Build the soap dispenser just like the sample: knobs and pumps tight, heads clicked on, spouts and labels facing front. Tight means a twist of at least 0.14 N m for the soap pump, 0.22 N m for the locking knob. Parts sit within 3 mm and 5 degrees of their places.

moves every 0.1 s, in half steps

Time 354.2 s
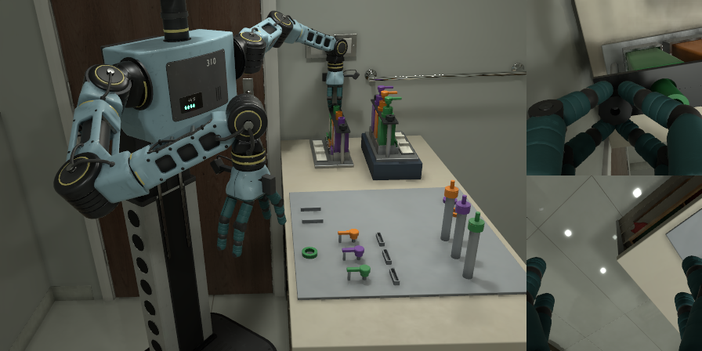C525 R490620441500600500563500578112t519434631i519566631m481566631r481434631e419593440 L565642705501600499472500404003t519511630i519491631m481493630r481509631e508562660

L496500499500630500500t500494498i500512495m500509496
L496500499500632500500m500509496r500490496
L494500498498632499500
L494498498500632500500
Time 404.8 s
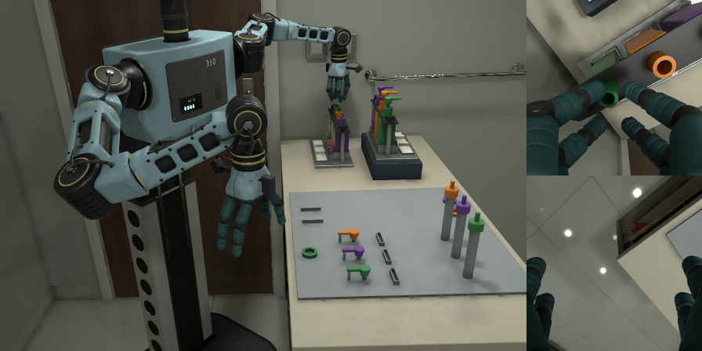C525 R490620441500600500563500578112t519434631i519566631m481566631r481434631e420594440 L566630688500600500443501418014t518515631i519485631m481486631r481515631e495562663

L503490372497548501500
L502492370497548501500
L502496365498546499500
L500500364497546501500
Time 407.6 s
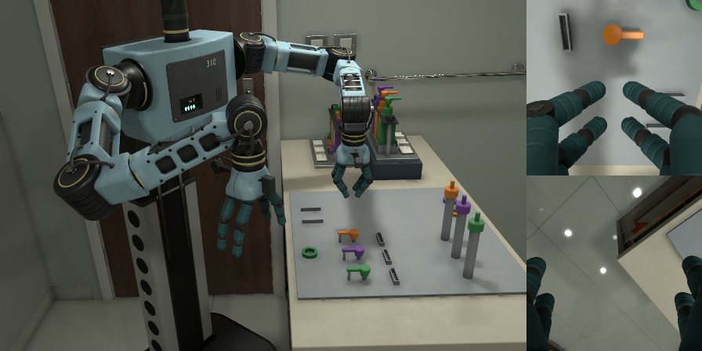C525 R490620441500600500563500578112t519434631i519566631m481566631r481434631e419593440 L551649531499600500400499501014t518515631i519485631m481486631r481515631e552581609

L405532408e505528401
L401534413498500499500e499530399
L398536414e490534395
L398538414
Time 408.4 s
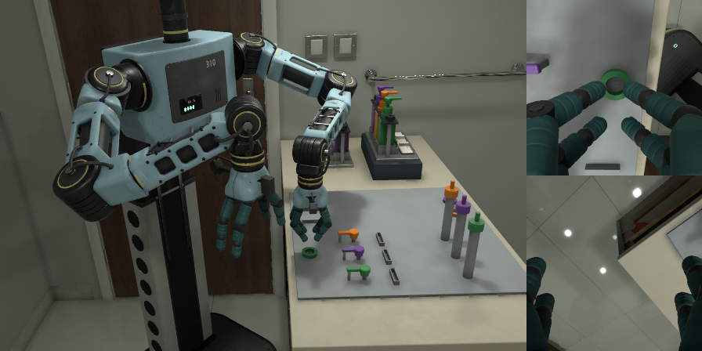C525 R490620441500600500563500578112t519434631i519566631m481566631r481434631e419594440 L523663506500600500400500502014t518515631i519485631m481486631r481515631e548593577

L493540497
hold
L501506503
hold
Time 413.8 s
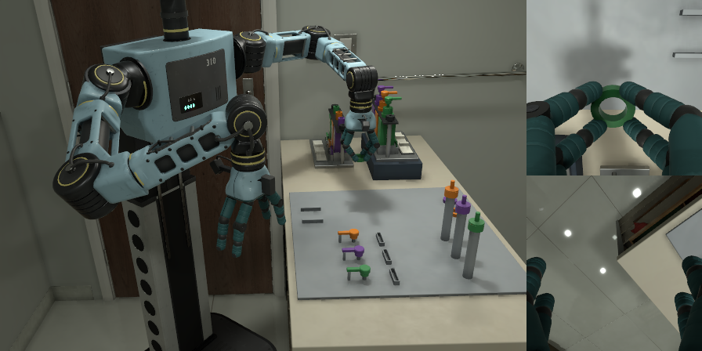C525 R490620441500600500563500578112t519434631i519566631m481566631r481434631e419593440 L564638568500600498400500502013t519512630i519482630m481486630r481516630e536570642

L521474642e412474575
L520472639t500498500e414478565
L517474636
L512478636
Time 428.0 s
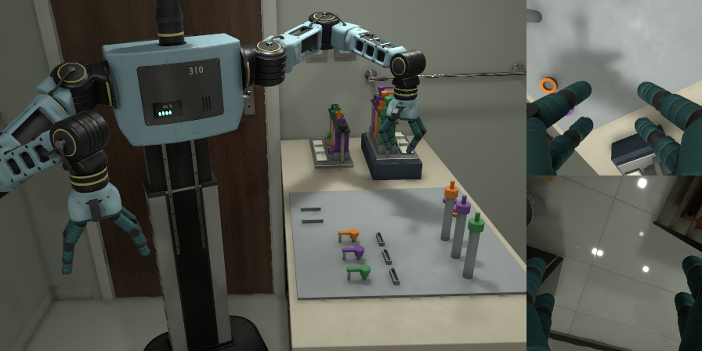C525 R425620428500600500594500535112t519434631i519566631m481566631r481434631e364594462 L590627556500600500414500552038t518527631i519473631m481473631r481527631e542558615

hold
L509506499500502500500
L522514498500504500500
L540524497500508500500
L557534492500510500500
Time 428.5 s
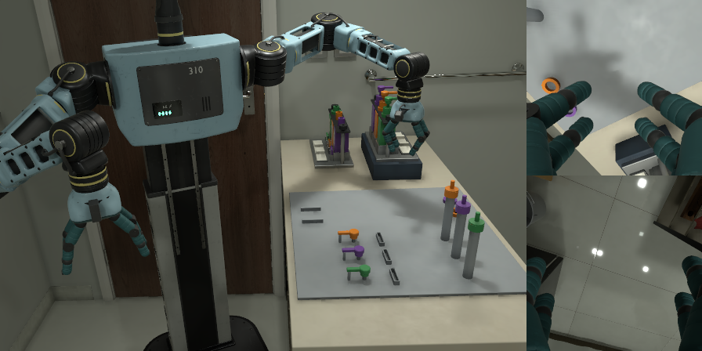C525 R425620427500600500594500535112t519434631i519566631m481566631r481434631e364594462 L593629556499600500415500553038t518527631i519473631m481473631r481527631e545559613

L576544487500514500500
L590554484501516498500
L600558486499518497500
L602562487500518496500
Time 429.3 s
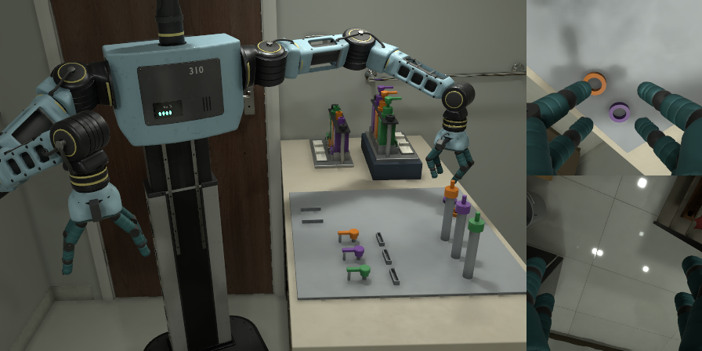C525 R426620427500600500594500535112t519434631i519566631m481566631r481434631e364594462 L624650551498600499427499568038t518527631i519473631m481473631r481527631e563568589

L547592495501510496500
L531584497
L517566500501504496500
L508550501
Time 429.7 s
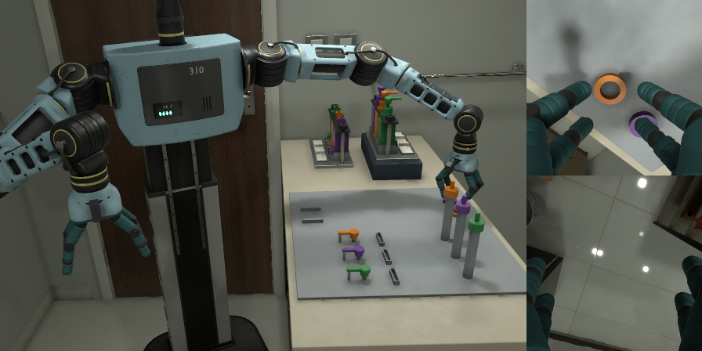C525 R426620427500600500594500535112t519434631i519566631m481566631r481434631e364594462 L630664550499600500430499571038t518527631i519473631m481473631r481527631e567576576

L501530503
hold
hold
hold
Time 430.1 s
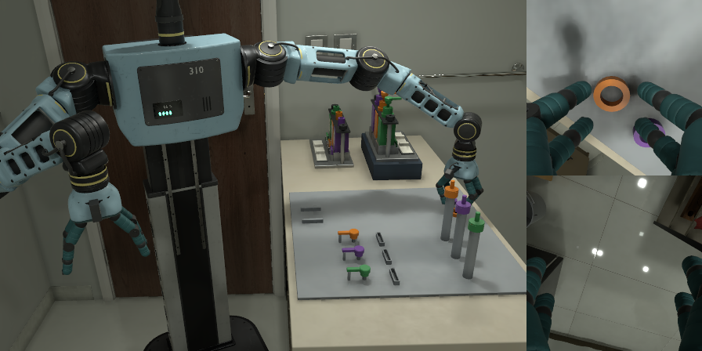C525 R425620427500600500594500535112t519434631i519566631m481566631r481434631e364594462 L631669550500600500430500571038t518527631i519473631m481473631r481527631e567578573

hold
L500502500
L502508501
L502514501
L500520500
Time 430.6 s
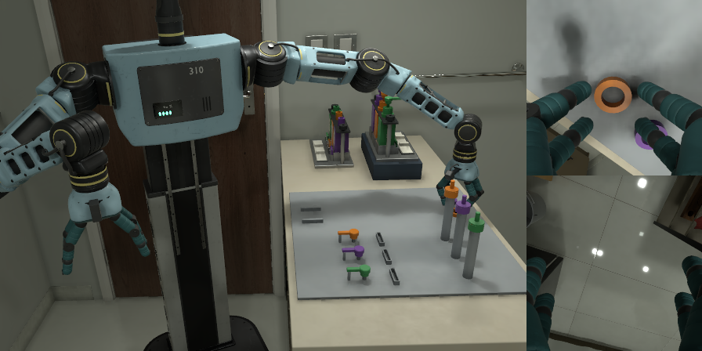C525 R426620427500600500594500535112t519434631i519566631m481566631r481434631e364594462 L632670550500600500430500571038t518527631i519473631m481473631r481527631e567579572

L499522502
L497522501
L497518501
L497516501
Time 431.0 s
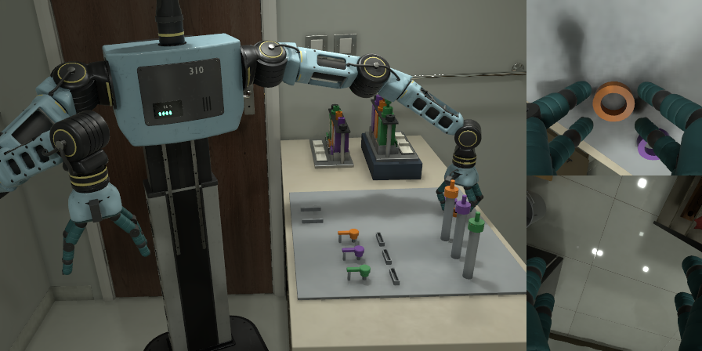C525 R426620427500600500594500535112t519434631i519566631m481566631r481434631e364594462 L632674550500600500430500571038t518527631i519473631m481473631r481527631e567582569

L499510502
L497506501
L497502501
hold
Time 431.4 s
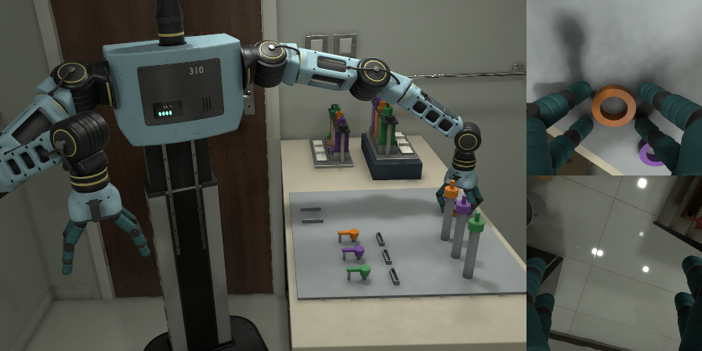C525 R426620427500600500594500535112t519434631i519566631m481566631r481434631e364594462 L632676550500600500430500571038t518527631i519473631m481473631r481527631e567583568

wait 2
Lt500496501i500504501m500504501r500496501
hold
Lt500496500i500504500m500504500r500496500
Lt500495500i500505500m500505500r500495500
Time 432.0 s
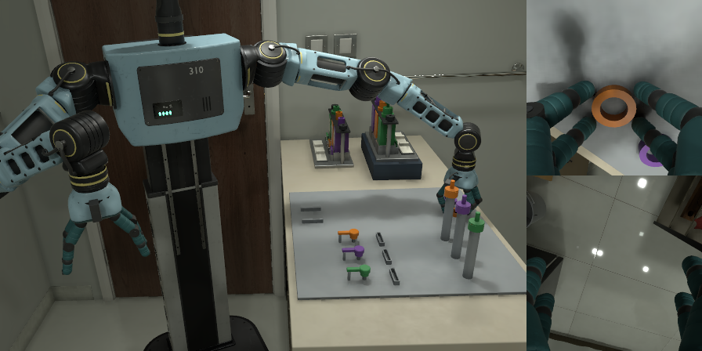C525 R425620427500600500594500535112t519434631i519566631m481566631r481434631e364594462 L632676550500600500430500571032t518524631i519475631m481475631r481525631e567583568

Lt500494500i500506500m500506500r500495500
Lr500495500
Lt500495500i500505500m500505500r500495500
Lt500499500i500506500m500501500r500495500
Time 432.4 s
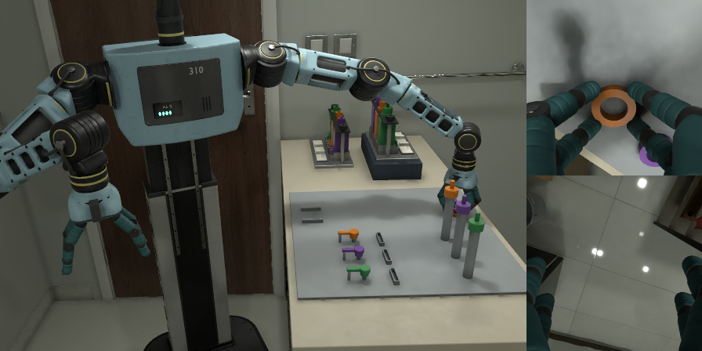C525 R425620427500600500594500535112t519434631i519566631m481566631r481434631e364594462 L632676550500600500430500571022t518519631i519480631m481480631r481520631e567583568

Lt500498499i500502499m500502499r500499499
Lt500495498i500506498m500507498r500495498
L497498501t500492497i500510496m500512496r500491496
L497488501
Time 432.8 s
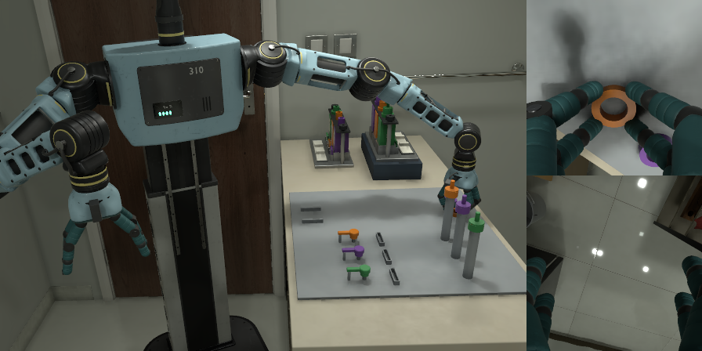C525 R426620427500600500594500535112t519434631i519566631m481566631r481434631e364594462 L632676550500600500430500571017t519517631i519484631m481482631r481517630e567583568

L497478501i500508497
L497462501i500505498m500509497r500495499
L495448502r500496499
L490432503
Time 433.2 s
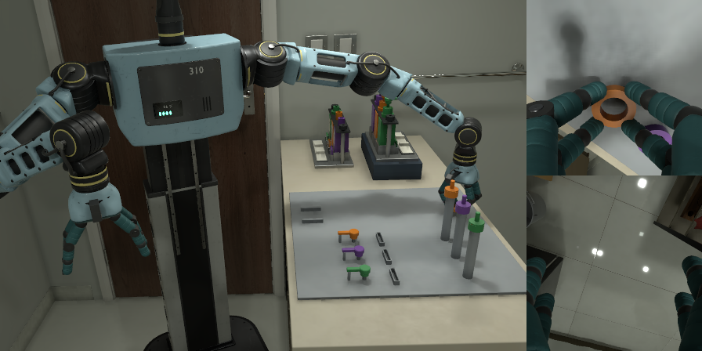C525 R426620427500600500594500535112t519434631i519566631m481566631r481434631e364594462 L632671550500600500430500572014t519516630i519486630m481483631r481515630e567580571

L481422503498498499500
L463416507498494499500
L444414510499490502500
L426418512499488502500e465460598
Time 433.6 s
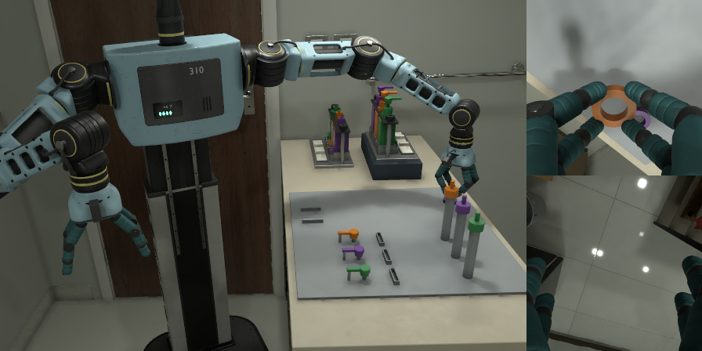C525 R426620427500600500594500535112t519434631i519566631m481566631r481434631e364594462 L629660550501600500429501570014t519516630i519486630m481483631r481515630e565571584

L414422511499486502500
L409426513499486502500
L409428513499484502500
L411430514501484503500
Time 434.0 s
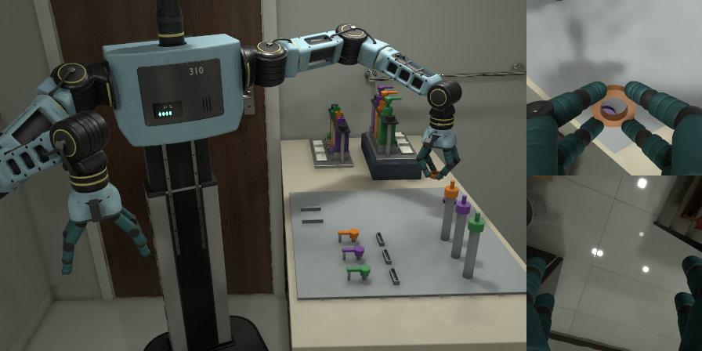C525 R425620428500600500594500535112t519434631i519566631m481566631r481434631e364594462 L613645553501600499423501564014t519516630i519486630m481483631r481515630e557565600

L412432510501484503500
L416436510501486503500e453482552
L421442509499488504500
L431452511499488504500
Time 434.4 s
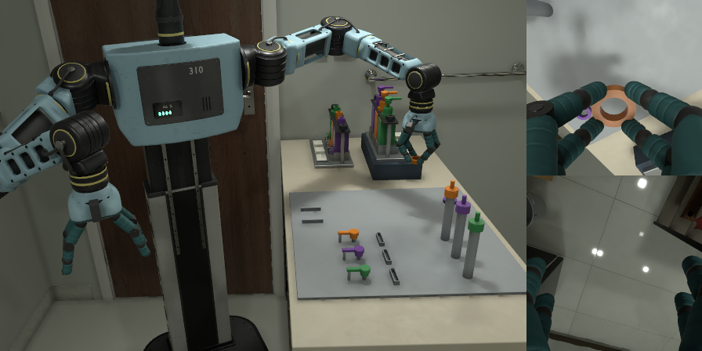C525 R425620427500600500594500535112t519434631i519566631m481566631r481434631e364594462 L599634554501600500418501557014t519516630i519486630m481483631r481515630e549561610

L440460511499490504500i500504499m500510496
L453470509501492503500
L465476506
L477486504
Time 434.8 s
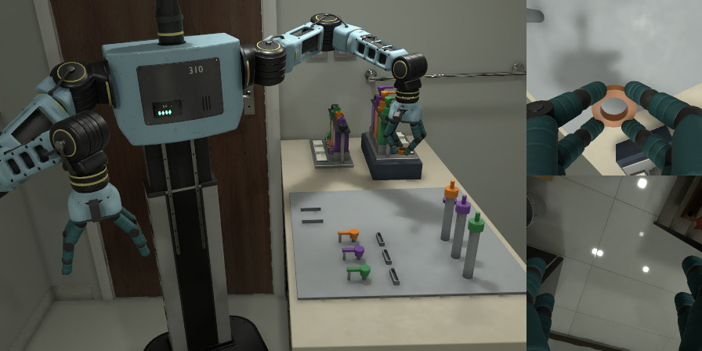C525 R425620428500600500594500535112t519434631i519566631m481566631r481434631e364594462 L591629556501600500415501553014t519516630i519486630m481483631r481515630e543559615

L488492504499498502500
hold
L497498501
hold
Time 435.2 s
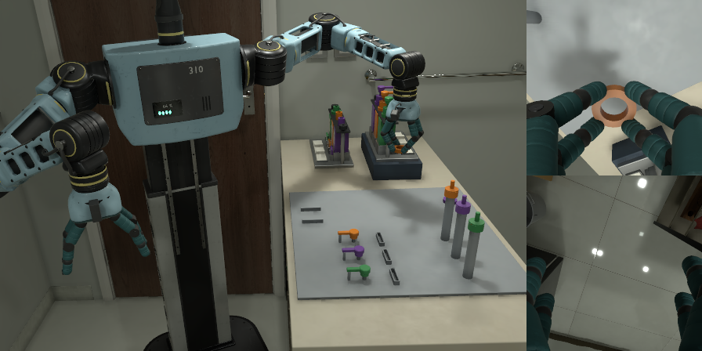C525 R425620427500600500594500535112t519434631i519566631m481566631r481434631e364594462 L590628556500600499415500552014t519516630i519486630m481483630r481515630e542558615

hold
hold
hold
B500500507
B499500521
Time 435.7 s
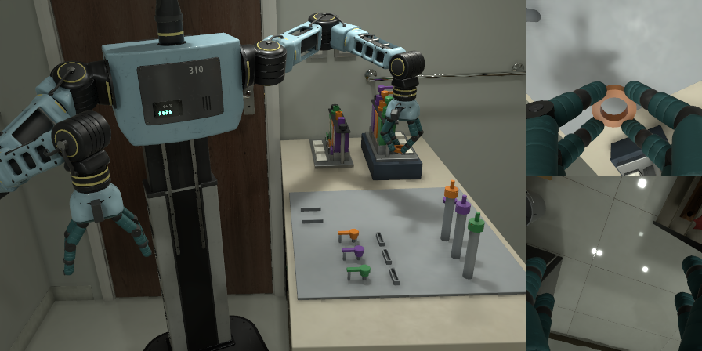C525 R426620427500600500593500536112t519434631i519566631m481566631r481434631e365594462 L590628557500600499414500551014t519516630i519486630m481483630r481515630e542558616

B498499536
L499500504 B497499549
B497499559
B496499567
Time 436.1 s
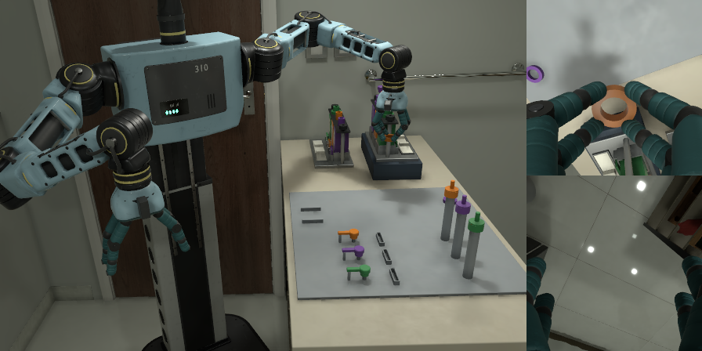C525 R446620428500600500587500550112t519434631i519566631m481566631r481434631e377594453 L587628582500600499407500537014t519516630i519486630m481483630r481515630e533558630

B496498573
B496498575
B496499572
B496499567
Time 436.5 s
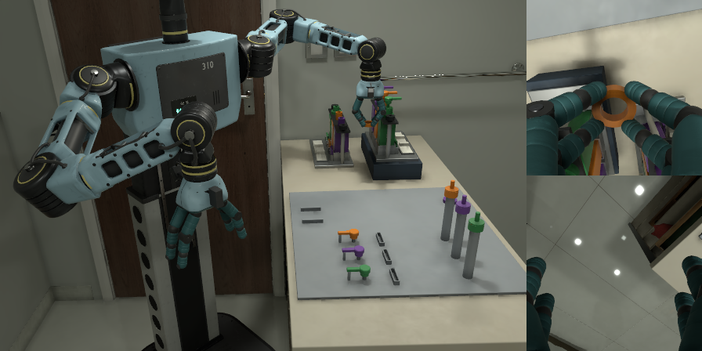C525 R473620434500600500574500567112t519434631i519566631m481566631r481434631e400594444 L577628615500600499401500516014t519516630i519486630m481483630r481515630e514558650

Li501503499m501510496r501496499 B497499559
B498499549
B498499536
B499500521
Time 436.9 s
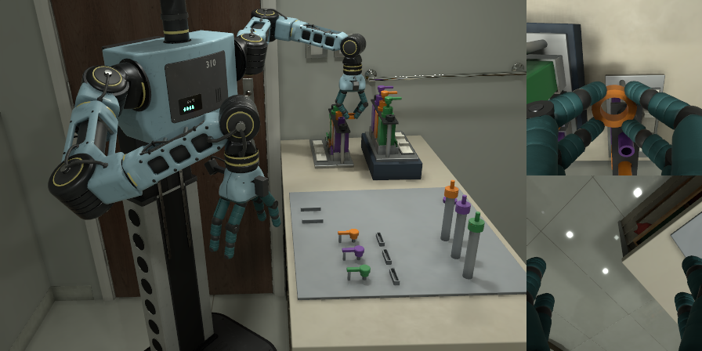C525 R487620440500600500565501576112t519434631i519566631m481566631r481434631e417594440 L569628632500600499400500504014t519516630i519486630m481483630r481515630e498558661

hold
hold
hold
Li501503499m501510497r501496499
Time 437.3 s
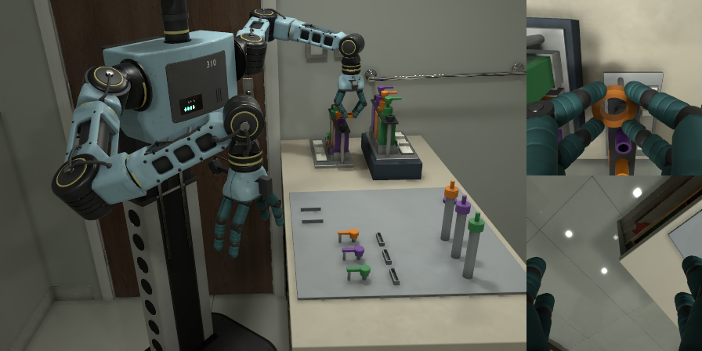C525 R489620441500600500564500577112t519434631i519566631m481566631r481434631e418594440 L568628634500600500400500503014t519516630i519486630m481483630r481515630e497558662

Li501503499m501510497r501496499
Li501503499m501510497r501496499
Li501503499m501510496r501496499
Li501503499m501510496r501496499
Lt499494498i501503499m501510496r501496499
Li501503499m501510496r501496499
Li501503499m501510496r501496499
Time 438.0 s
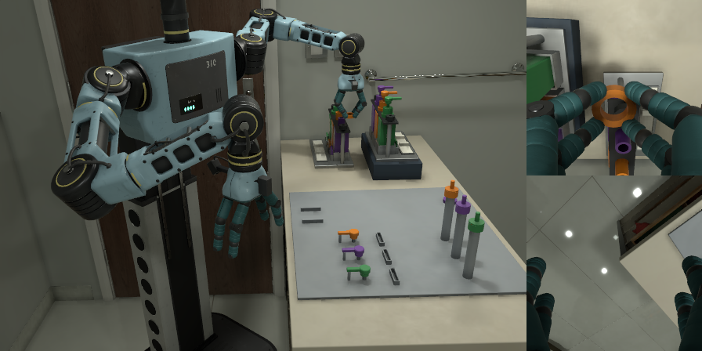C525 R489620441500600500564500577112t519434631i519566631m481566631r481434631e418594440 L568628634500600500400500503014t519516630i519486630m481483630r481515630e497558662

Li501503499m501510496r501496498
Li502503499m501510496r502496498
L497498507i502503500m501510497r502496499
L496498516i502503499m502510496r502496499
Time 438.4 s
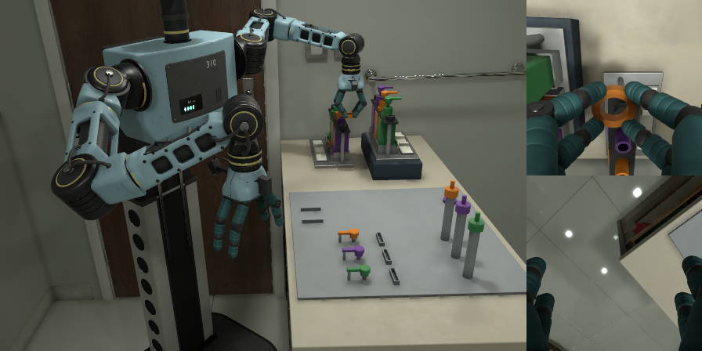C525 R489620441500600500564500577112t519434631i519566631m481566631r481434631e418594440 L568628634500600500400500503014t519516630i519486630m481483630r481515630e497558662

L494500530i502503499m502510496r502496499
L496500542i502503499m502510496r502496499
L494500558i502503499m502510496r502496499
L492500570i502503499m502510497r502496499
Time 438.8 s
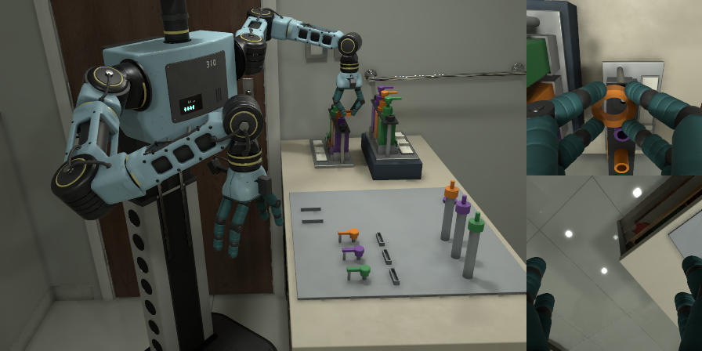C525 R489620441500600500564500577112t519434631i519566631m481566631r481434631e418594440 L567628642500600499400500503014t519516630i519486630m481483630r481515630e495558662

L490502584i502503499m502510497r502496499
L490504595i502503499m502510497r502496499
L490504601500498500500i502503499m502510496r502496499
L489504603i502503499m502510496r502496499
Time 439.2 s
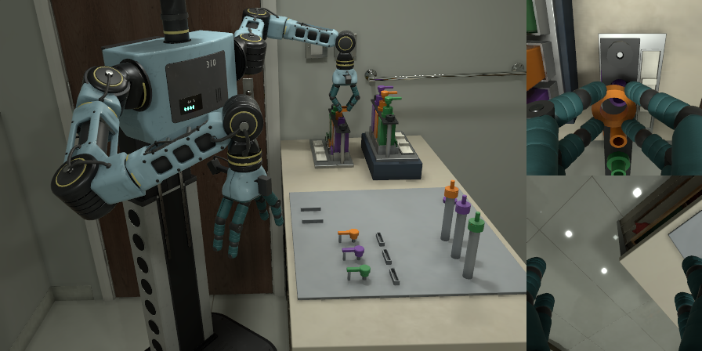C525 R489620441500600500564500577112t519434631i519566631m481566631r481434631e418594440 L566629658500600499400500502014t519516630i519486630m481483630r481515630e491558662

L489502597i502503499m502510496r502496499
L490504589503498499500i502503499m502510496r502496499e495512502
L491512572i502503499m502510496r502496499
L492522553i502503499m502510497r502496499
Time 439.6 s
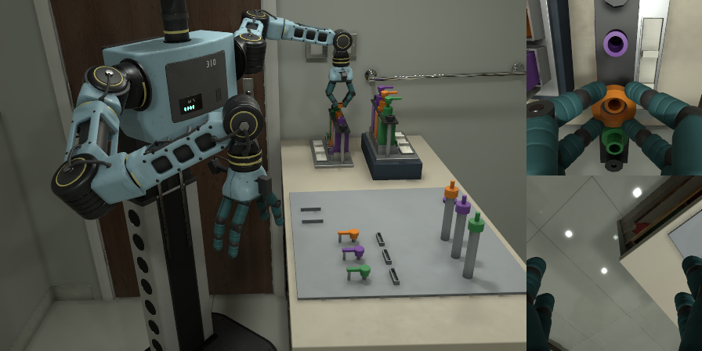C525 R489620441500600500564500577112t519434631i519566631m481566631r481434631e418594440 L565630672500600499400500501014t519516630i519486630m481483630r481515630e490560663

L492526531i502503499m502510497r502496499
L494526515i502503499m502510496r502496498
L495518507i502503499m502510496r502496499
Li502503499m502510496r502496499
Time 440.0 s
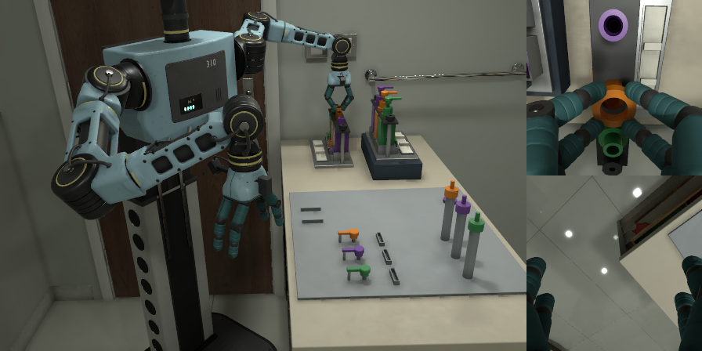C525 R489620441500600500564500577112t519434631i519566631m481566631r481434631e418594440 L564635675500600499400500501014t519516630i519486630m481483630r481515630e491561663

Li502503499m502510496r502496499
Li502503499m502510496r502496498
Li502503499m502510496r502496498
Li502503499m502510497r502496499
